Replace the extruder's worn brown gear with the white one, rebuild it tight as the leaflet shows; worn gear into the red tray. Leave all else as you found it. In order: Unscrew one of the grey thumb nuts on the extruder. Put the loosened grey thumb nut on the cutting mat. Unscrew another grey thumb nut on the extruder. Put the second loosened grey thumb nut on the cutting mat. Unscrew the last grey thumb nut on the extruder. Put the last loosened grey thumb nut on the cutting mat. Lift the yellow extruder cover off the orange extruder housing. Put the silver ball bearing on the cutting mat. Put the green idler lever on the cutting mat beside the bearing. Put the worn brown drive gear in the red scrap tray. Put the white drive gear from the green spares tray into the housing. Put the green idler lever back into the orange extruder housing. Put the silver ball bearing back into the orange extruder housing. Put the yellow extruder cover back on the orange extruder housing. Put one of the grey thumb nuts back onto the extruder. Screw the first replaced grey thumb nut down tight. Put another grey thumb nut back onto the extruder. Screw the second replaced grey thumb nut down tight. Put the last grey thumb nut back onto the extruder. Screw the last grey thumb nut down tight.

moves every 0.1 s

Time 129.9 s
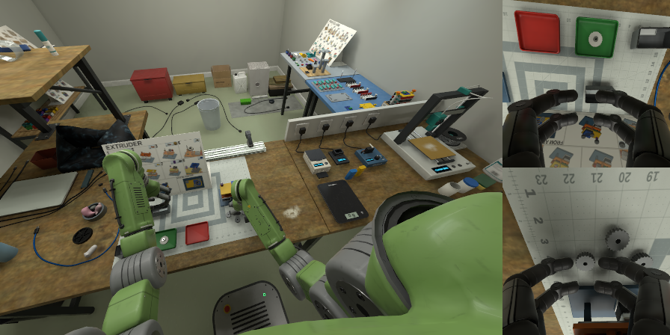C551 R488696342496598518402500478032t519476631i518524631m482520630r482480629e533647267 L402664333500600500404500473022t518519631i518481630m482481630r482518630e431624265

Rt500501500m500504502
Rt500501500m500502501r500498501
R500496499
R500491499m500501500r500499500
R501478500
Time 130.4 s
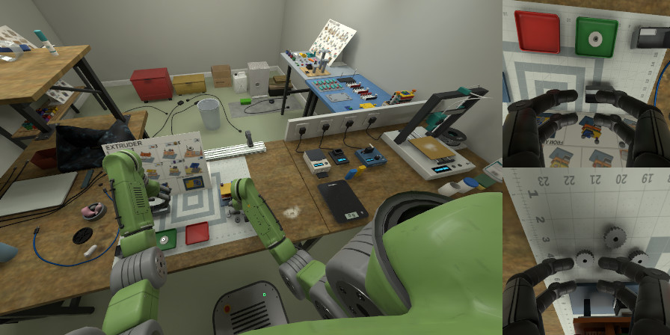C551 R488694342496598518402500478031t518477631i518524631m482522631r482478631e533646267 L402664333500600500404500473022t518519631i518481630m482481630r482518630e431624265

R501465500
R501452499
R501444499
R500445499
R499453500499498500500
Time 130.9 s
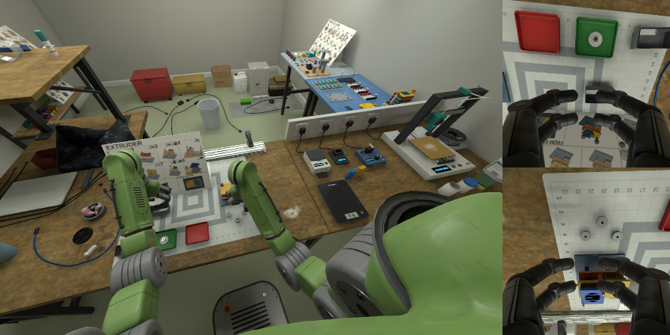C551 R488668342495598519402500478031t518477631i518524631m482523631r482477631e530641272 L402664333500600500404500473022t518519631i518481630m482481630r482518630e430624265

R498469503499492499500
R497483507498485499500
R494494512496472498500
R490499517495460497500
R487502521496451496500
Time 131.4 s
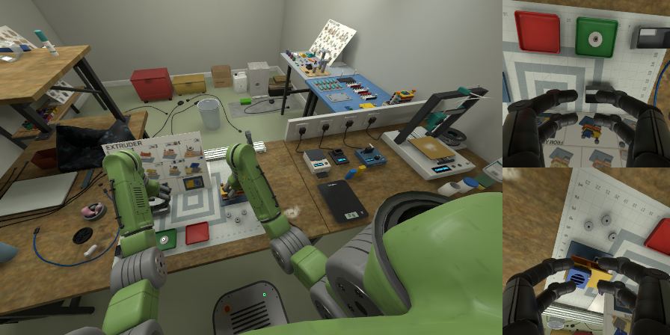C551 R484663348492599510424500436031t518477631i518524631m482523631r482477631e526634280 L402664333500600500404500473022t518519631i518481630m482481630r482518630e430624265

R486503523496446496500
R485503523497445495500
R486502522498447494500
R488501518500454495500
R490501514501462496500
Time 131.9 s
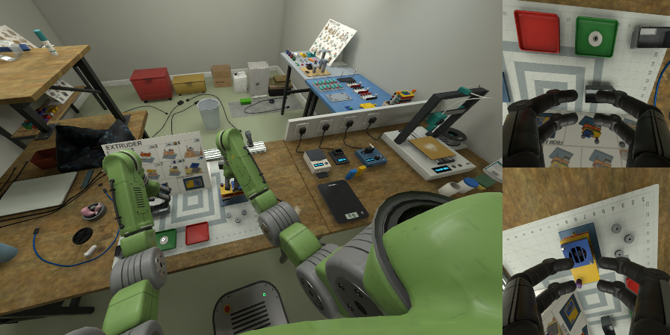C551 R477664359498600499504499400031t518477631i518524631m482523631r482477631e518622294 L402664333500600500404500473022t518519631i518481630m482481630r482518630e431624265

R494500508502476498500
R497500503501488499500
R500500500501495500500
hold
hold
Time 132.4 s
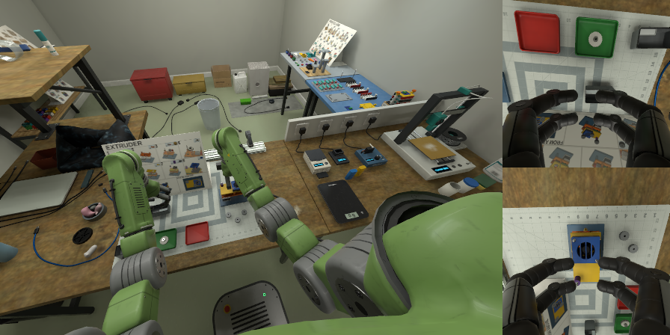C551 R476665361500600500522500402031t518477631i518524631m482523631r482477631e516620297 L402664333500600500404500473022t518519631i518481630m482481630r482518630e431624265

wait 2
Rt500498502i500501502m500502502r500498502
Rt500488510i500512510m500513510r500487510
Rt500469517i500531517m500531517r500469517
Rt500458514i500539514m500539514r500461514
Rt500464505i500533506m500534506r500466506
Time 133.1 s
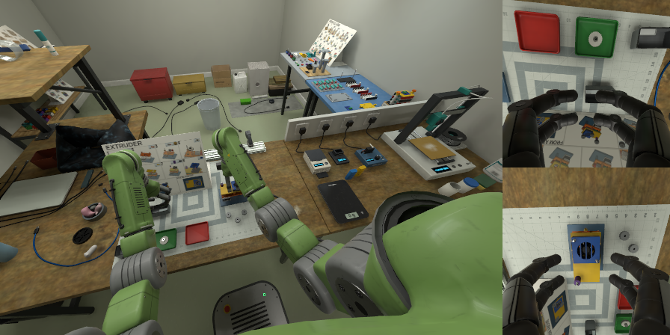C551 R476665361500600500522500402089t518447648i518552647m482551647r482449647e516620297 L402664333500600500404500473022t518519631i518481630m482481630r482518630e431624265

Rt500479499i500522499m500523499r500477499
hold
hold
Rr500498500
hold
